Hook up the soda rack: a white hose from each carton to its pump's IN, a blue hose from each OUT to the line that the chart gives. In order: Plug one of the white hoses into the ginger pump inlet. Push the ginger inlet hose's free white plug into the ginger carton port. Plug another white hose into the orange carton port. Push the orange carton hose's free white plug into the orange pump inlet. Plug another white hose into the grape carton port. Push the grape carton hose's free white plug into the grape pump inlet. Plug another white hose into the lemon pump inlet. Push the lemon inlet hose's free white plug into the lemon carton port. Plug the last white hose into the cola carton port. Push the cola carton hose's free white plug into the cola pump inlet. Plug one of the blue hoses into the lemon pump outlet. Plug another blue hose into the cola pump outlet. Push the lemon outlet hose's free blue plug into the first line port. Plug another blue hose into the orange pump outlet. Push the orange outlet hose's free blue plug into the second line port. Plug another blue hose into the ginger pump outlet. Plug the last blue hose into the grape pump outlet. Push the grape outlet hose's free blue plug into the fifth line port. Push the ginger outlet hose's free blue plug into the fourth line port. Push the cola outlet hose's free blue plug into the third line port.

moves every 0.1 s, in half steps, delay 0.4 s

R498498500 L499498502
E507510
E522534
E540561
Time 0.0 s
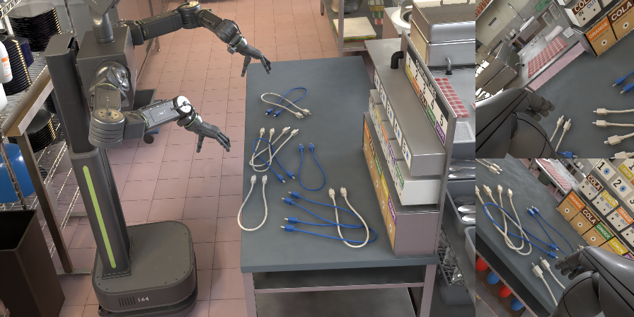C534 R455755651500600500599500511081t513490603i518589604m503589605r489590602l476588586e389692588 L496730740500600500401500489081t513510603i518411604m503410605r489410602l476412586e434689803

L496500501 E550577
E546571
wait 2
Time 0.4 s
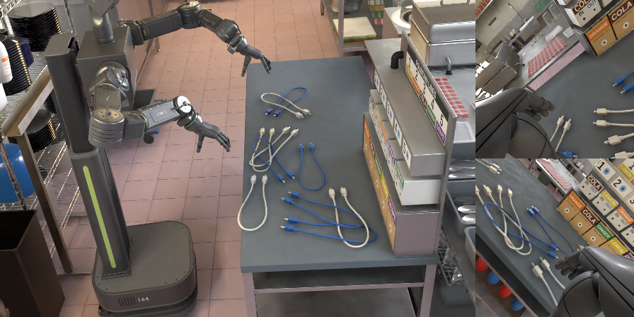C534 R455755650500600501599500511081t513490603i518589604m503589605r489590602l476588586e389692588 L496730740499600500401499489081t513510603i518411604m503410605r489410602l476412586e434689803

L498498502
hold
hold
hold
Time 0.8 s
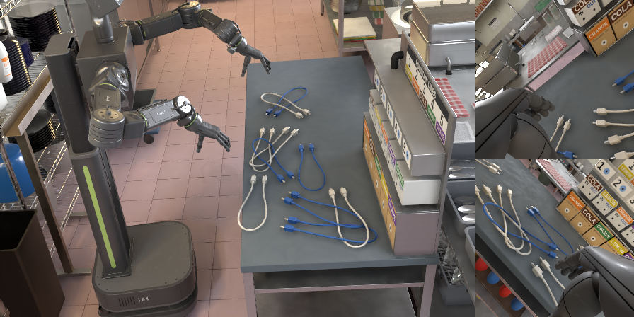C534 R455755650500600501599500511081t513490603i518589604m503589605r489590602l476588586e389692588 L496730740499600500401499489081t513510603i518411604m503410605r489410602l476412586e434689803

hold
B501499500
B505494498
R498500502 B511485495
B519474492
B526465490
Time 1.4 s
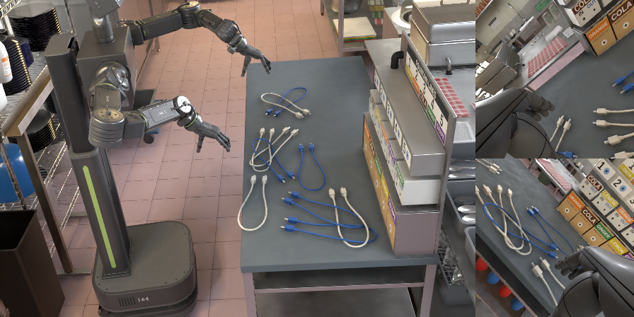C534 R455755650500600501599500511081t513490603i518589604m503589605r489590602l476588586e389692588 L496730740499600500401499489081t513510603i518411604m503410605r489410602l476412586e434689803

B531458487
B535452485
B538448484
B539446484
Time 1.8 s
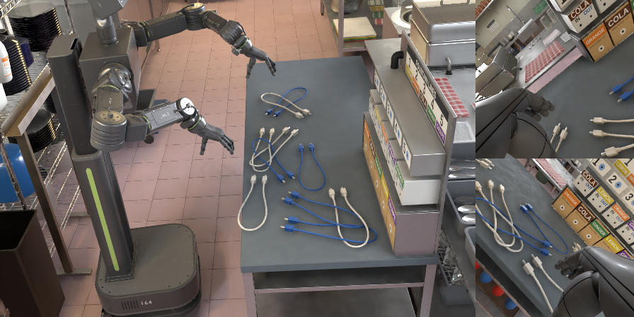C534 R460755643500600500600500509081t513490603i518589604m503589605r489590602l476588586e392693582 L503729732500600500400500491081t513510603i518411604m503410605r489410602l476412586e440689796

B539447484
B538449485
B535452486
B530458487
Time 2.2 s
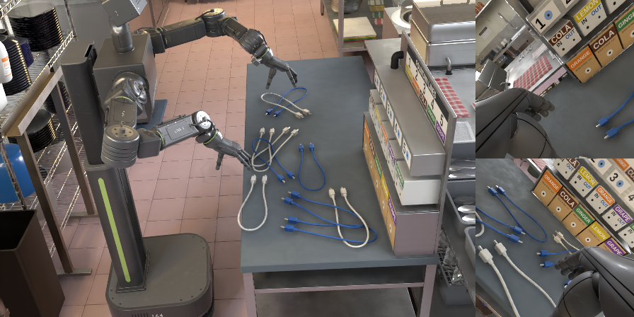C534 R475755618500600500600500505081t513490603i518589604m503589605r489590602l476588586e403693563 L521730705499600500400499495081t513510603i518411604m503410605r489410602l476412586e459689775

B525466489
B519475492
B512484495
hold
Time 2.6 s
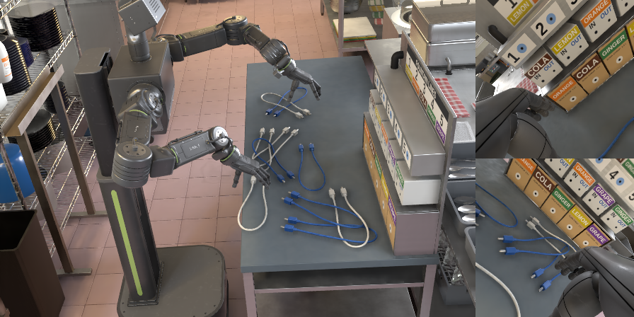C534 R488755593500600501600500500081t513490603i518589604m503589605r489590602l476588586e414692541 L538730678499600500400499500081t513510603i518411604m503410605r489410602l476412586e480689750

hold
hold
hold
hold
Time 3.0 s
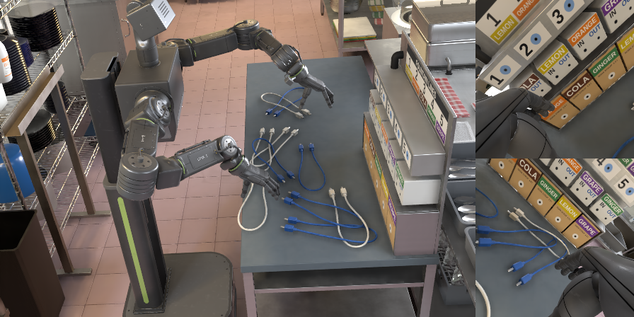C534 R493755582500600501600500498081t513490603i518589604m503589605r489590602l476588586e419692529 L545730665499600501400499502081t513510603i518411604m503410605r489410602l476412586e490689737

hold
hold
hold
hold
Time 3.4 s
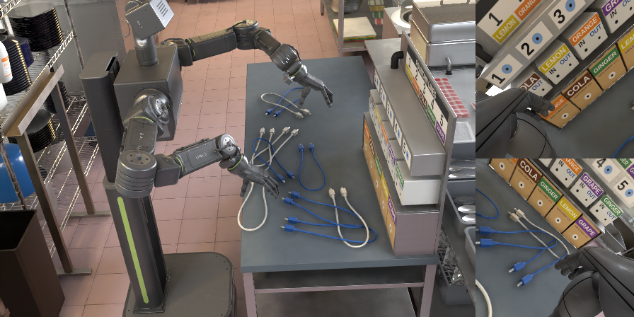C534 R493755583500600500600500498081t513490603i518589604m503589605r489590602l476588586e419692529 L545730666500600500400500502081t513510603i518411604m503410605r489410602l476412586e491689736

hold
hold
hold
E501491
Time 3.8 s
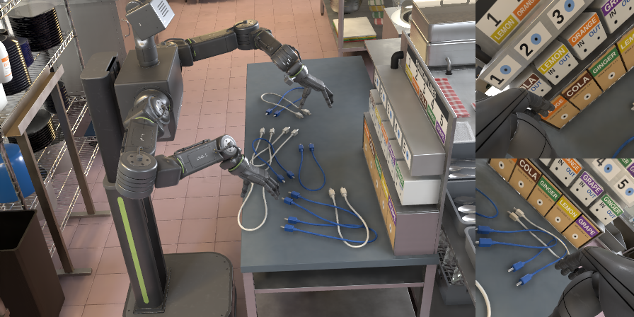C534 R493755582500600501600500498081t513490603i518589604m503589605r489590602l476588586e419692529 L545730666499600500400499502081t513510603i518411604m503410605r489410602l476412586e491689736

E503468
E506443
E507430
E506441
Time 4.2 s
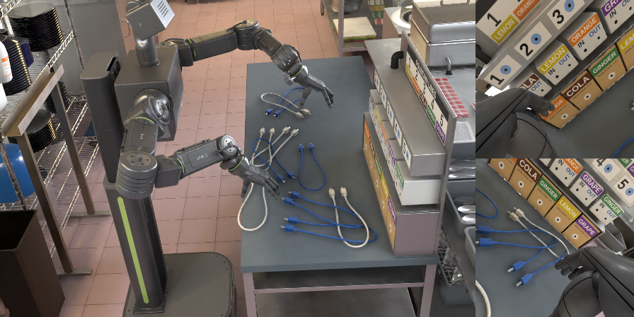C534 R493755582500600501600500498081t513490603i518589604m503589605r489590602l476588586e419692529 L545730666499600500400499502081t513510603i518411604m503410605r489410602l476412586e491689736

hold
hold
hold
hold
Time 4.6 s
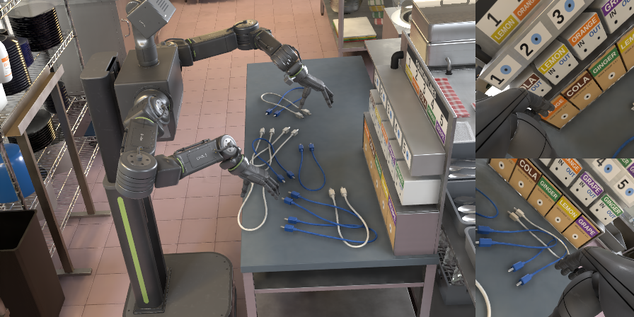C534 R493755582500600501600500498081t513490603i518589604m503589605r489590602l476588586e419692529 L545730666499600500400499502081t513510603i518411604m503410605r489410602l476412586e491689736

hold
hold
hold
hold
Ri501500500r500493501l500499501
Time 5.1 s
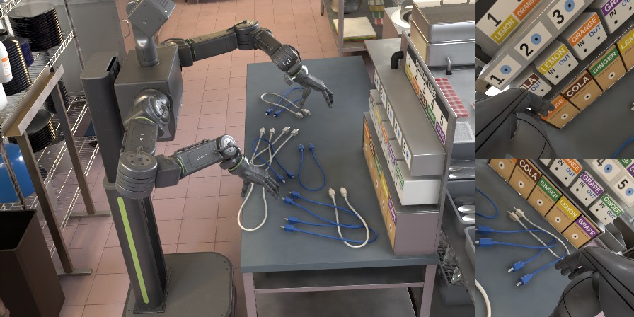C534 R493755582500600501600500498081t513490603i518589604m503589605r489590602l476588586e419692529 L545730666499600500400499502081t513510603i518411604m503410605r489410602l476412586e491689736

Rm501500500r500468497l501483506
Ri502500500m502500500r501447475l505457499
Rr502456458l506448476
Rr501478462l504466460
Rr500497479
Rr500500492l500501485
Rr501500496l500500496
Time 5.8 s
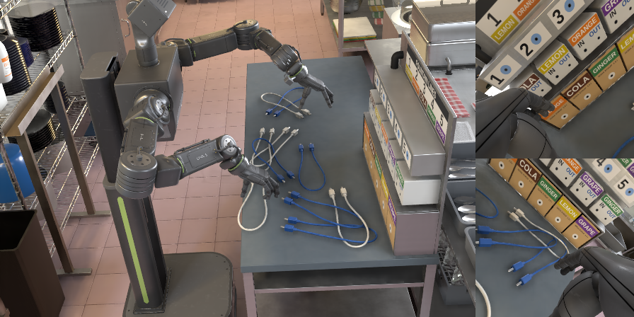C534 R493755582500600501600500498081t513490603i520589604m505589605r491537579l481544584e419692529 L545730666499600500400499502081t513510603i518411604m503410605r489410602l476412586e491689736

Rr501500498l500500498
Li501500500r500507501l500501501
Lm501500500r500532497l501517506
Li502500500m502500500r501553476l505544499
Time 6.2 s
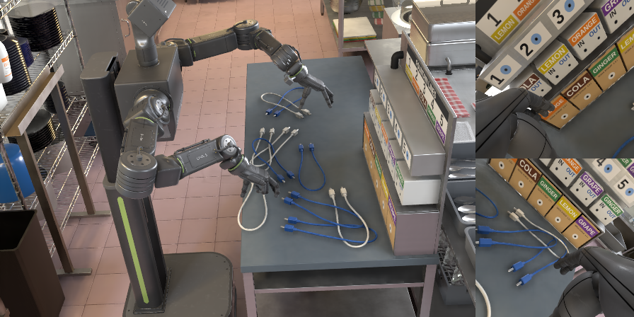C534 R493755582500600501600500498081t513489603i520589604m505589605r491534557l482533552e419692529 L545730666499600500400499502081t513510603i518411604m503410605r489410602l476412586e491689736

Lr502545460l506552476
Lr501522459l504534460
Lr501504477l501510469
Ll500499485
Lr500499497l500500496
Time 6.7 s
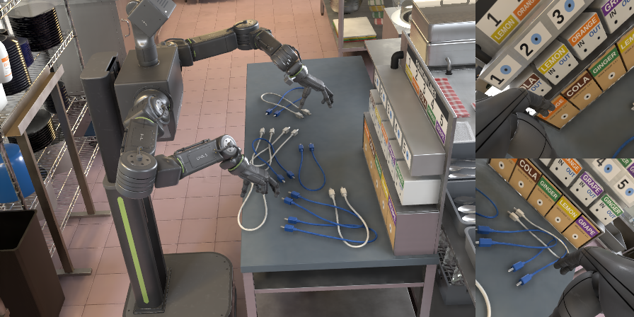C534 R493755582500600501600500498081t513489603i520589604m505589605r492534556l482533550e419692529 L545730666499600500400499502081t513510603i519411604m504410605r490445597l478433592e491689736

R505500506t500501500i500499500m500499500 L497500512498498500500t500499500i500501500m500501500r500500498l501500498
R516506512504500500500 L495502529496496498500r500500499e489486525
R533510522508498499500t500503501i500497501m500497500 L490504555492494497500t500497501i500503501m500503500l500500499e476472551
R552512534512498501500m500497500 L486508588490490497500m500503500e461458577
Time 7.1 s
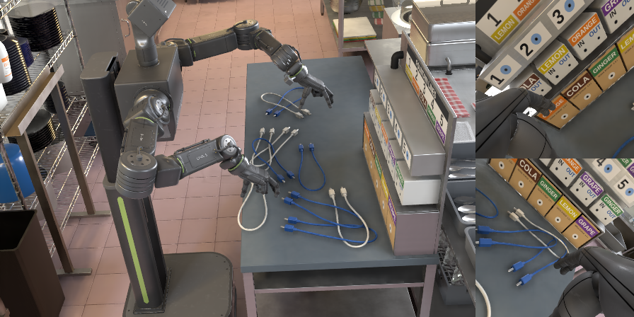C534 R493755582500600501600500498081t513489603i520589604m505589605r492534556l482533550e419692529 L545730666499600500400499502081t513511603i520411604m505410605r492466557l482467553e491689736

R565514543514498500500t500505501i500496501m500495500 L483512611486486498500t500495501i500504501m500505500e446464595
R572518546514498500500t500510502i500495501m500497500r500500499 L480514623486484498500t500490502i500505501m500503500
R574522550516498498500t500502500i500498500 L478518627484484498500t500498500i500502500
R576522550516498498500t500503500i500499500m500498500 L478518627484484498500t500497500i500501500m500502500
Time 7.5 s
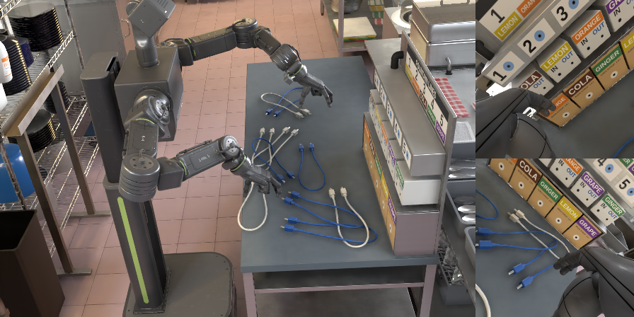C534 R495756583500600502600500499081t513491604i520587605m505588605r492534556l482533550e421696529 L544730669500600499400500500081t513509604i520413605m505412605r492466556l482467551e489688739

R578520549516498498500t500513501i500494501m500492500r500500498l501500498 L479520629483484496500t500487501i500506501m500508500r500500498l501500498e416524596
R576520548516498498500t500500499i500499500m500498500r500500501l501500500 L476516628483484496500t500500499i500501500m500502500r501500500l501500500
R574522546516500498500t500501499i500498499m500495500r500500501 L476514626483484496500t500499499i500502499m500505500r500500501
R572522546516500498500t500499499i500499499m500496500l500500501 L478510623486484498500t500501499i500501499m500504500r500500501l500500501
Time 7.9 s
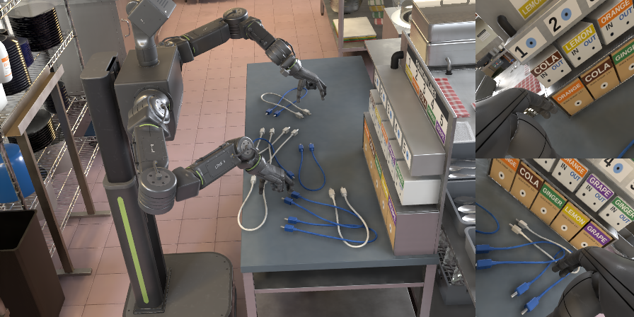C534 R506759590499599510600501500072t513498605i520582606m505584605r492534555l482533550e431709531 L542732686503600491400502492072t513502605i520418606m505416605r492466556l482467550e480684755

R572524544516498498500t500503500i500497500m500495500e556544546 L480512623486484498500t500497500i500503500m500505500
R573524544516498498500t500504500i500495500m500496500 L482514623486486498500t500496500i500505500m500505500
R573524544516498498500t500504500m500495500 L482518623483484496500t500496500m500505500
R573522544516498498500t500504500i500496500 L484520621483484496500t500496500i500504500m500504500
